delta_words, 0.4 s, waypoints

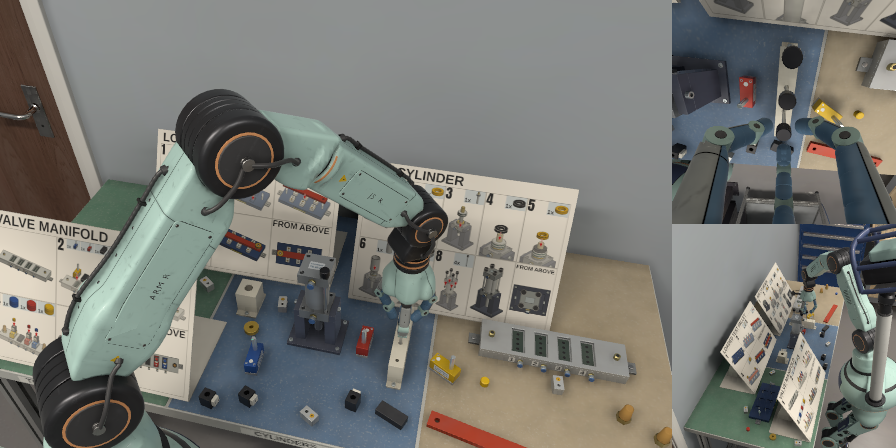R 122 851 686, -1 100 0, 79 0 -62, 30, tips 0 -23 147, 20 12 146, -19 11 146. Base. Camera 979, 0 67 74, 100 0 0

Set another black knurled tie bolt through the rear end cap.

R down 3 tipaway 0 close 6t500506499i496497500m504498500 B500500500
